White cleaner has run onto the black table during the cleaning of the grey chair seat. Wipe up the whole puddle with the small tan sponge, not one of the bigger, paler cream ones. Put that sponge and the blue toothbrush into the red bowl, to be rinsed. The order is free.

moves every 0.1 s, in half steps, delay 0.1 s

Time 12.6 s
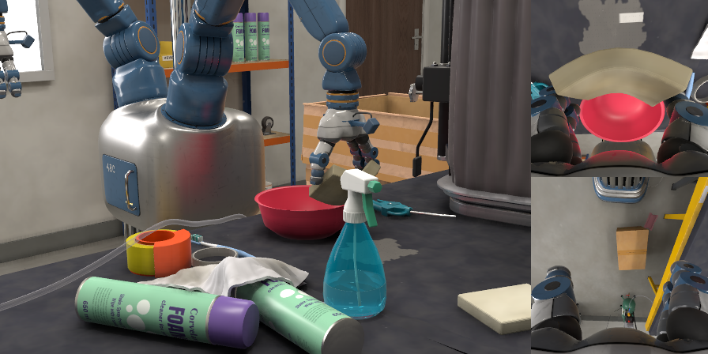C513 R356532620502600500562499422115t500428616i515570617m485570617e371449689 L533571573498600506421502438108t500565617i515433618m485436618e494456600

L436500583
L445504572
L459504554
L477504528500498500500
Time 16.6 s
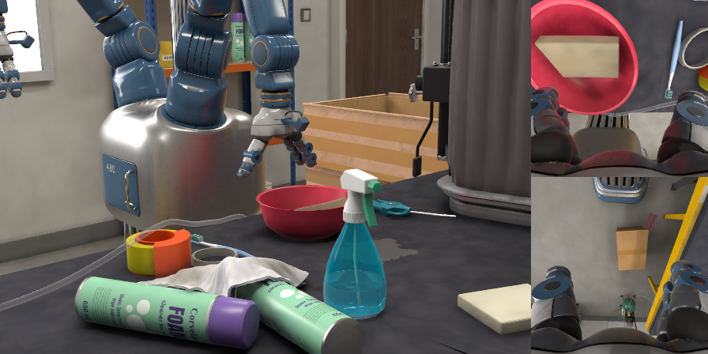C513 R356532620502600500562499422115t500428616i515570617m485570617e371449689 L504572583498600506424503435114t500581610i515421612m485421612e484446610

hold
hold
hold
Lt500498502i500502502m500502502
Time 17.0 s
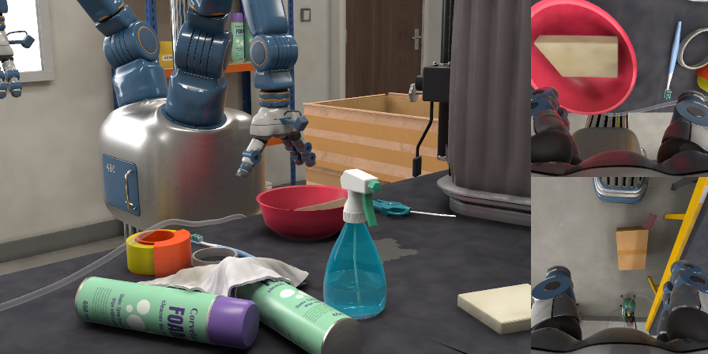C513 R356532620502600500562499422115t500428616i515570617m485570617e371449689 L504572583498600506424502435114t500580610i515421612m485421612e484446610

Lt500495504i500506504m500506504
Lt500492505i500508505m500508505
Li500508504m500508504
Li500505503
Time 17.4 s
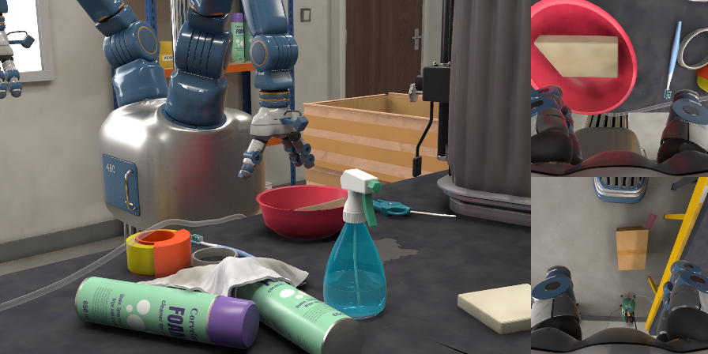C513 R356532620502600500562499422115t500428616i515570617m485570617e371449689 L504572583498600506424502435114t500575614i515425615m485425616e484446610

hold
hold
hold
L477500483500498500500t500495501i500507500m500506500
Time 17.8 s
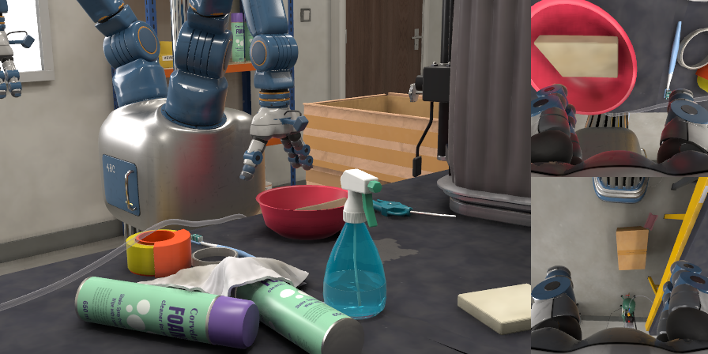C513 R356532620502600500562499422115t500428616i515570617m485570617e371449689 L504572583498600506424502435114t500572615i515429617m485430617e484446610

L453502466t500488501i500512500m500511500
L434504454500496500500t500488500i500512500m500512500
L423506449500494500500t500489499i500510499m500511499e469508474
L422516451500494500500t500490499i500511499m500511499
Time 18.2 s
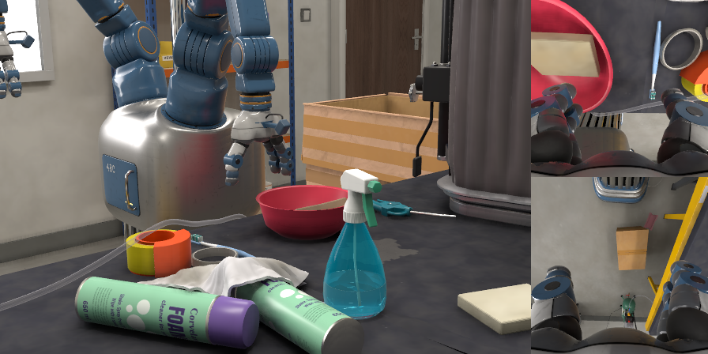C513 R356532620502600500562499422115t500428616i515570617m485570617e371449689 L493572575498600506426503433098t500562617i515440618m485441618e480447607

L430528454500496500500t500489500i500511500m500511500
L447548464500496500500t500488499i500512498m500512498
L464564475t500488497i500512496m500512496
L478564486t500488495i500513494m500512494
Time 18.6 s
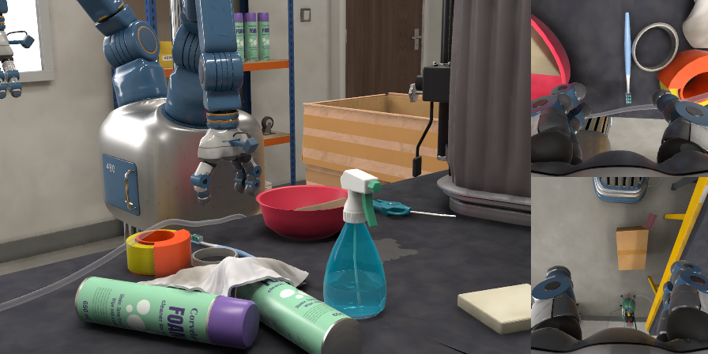C513 R356532620502600500562499422115t500428616i515570617m485570617e371448689 L479581566498600506428503430074t500550616i515453617m485453617e471452597

L486552491t500487493i500513494m500513494
L493528496t500489494i500512495m500512495
Lt500489496i500511497m500511497
L502500501t500490498i500510499m500510499
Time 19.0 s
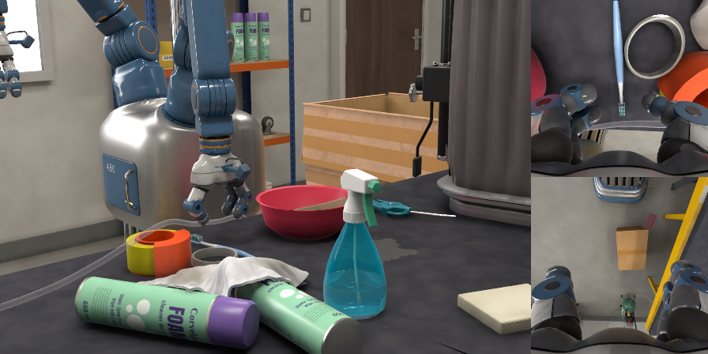C513 R356532620502600500562499422115t500428616i515570617m485570617e371448689 L476590564498600506428503430046t500536609i515467610m485467610e469461588

Lt500494499i500506499m500506499
Lt500494500i500505500m500505500
Lt500495500i500505500m500505500
Lt500498500i500501500m500501500
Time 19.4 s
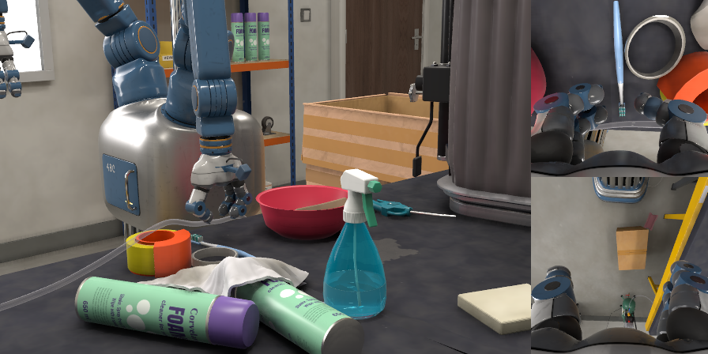C513 R356532620502600500562499422115t500428616i515570617m485570617e371448689 L476590564498600506428503430031t500528608i515474610m485474610e469461588

Lt500499500i500501500m500501500
L500518500t500499499i500501499m500501499
L501544498t500496498i500503499m500503499
L501556498t500499500i500501500m500501500
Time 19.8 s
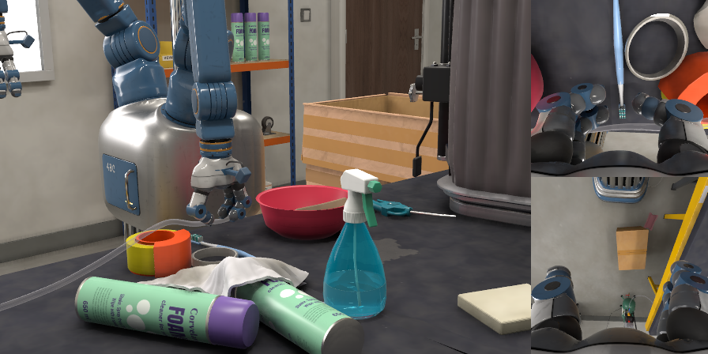C513 R356532620502600500562499422115t500428616i515570617m485570617e371448689 L476593564498600506428503431027t500526608i515476609m485476609e470462587

L500552500t500498499i500502499m500502499
L500542500t500501501i500500501m500500501
L500534500t500499500i500501500m500501500
L500522500t500498499i500502499m500502499
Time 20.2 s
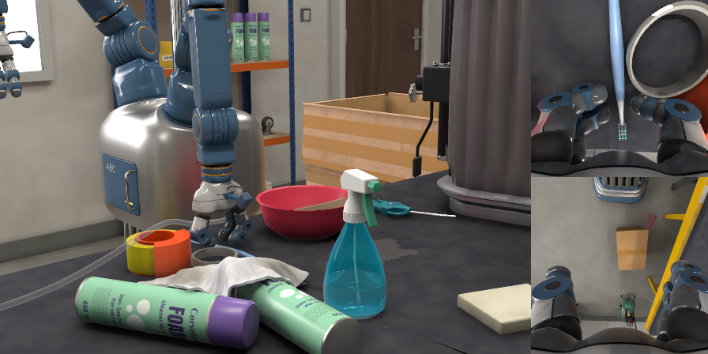C513 R356532620502600500562499422115t500428616i515570617m485570617e371448689 L476604564498600506428503430024t500524607i515477609m485477609e471471580

Lt500500501i500501500m500501500
Lt500500501
L502502501
Li500501500m500501500
